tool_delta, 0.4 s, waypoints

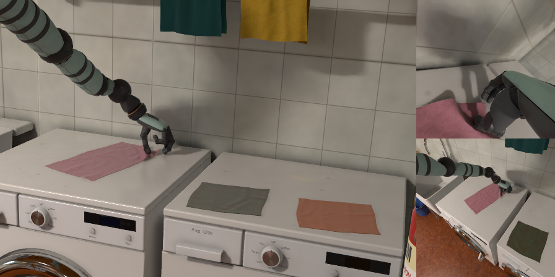R -136 605 1949, 7 100 2, 98 -7 17, 36, tips 16 19 123, 23 70 125, 5 69 125, -11 40 66, -27 38 60. Base. Camera 621, 1 28 96, 100 -5 0

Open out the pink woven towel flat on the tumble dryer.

R498498502500500500494t499505501i500498500m500498500r500500501l500500499 B500500500
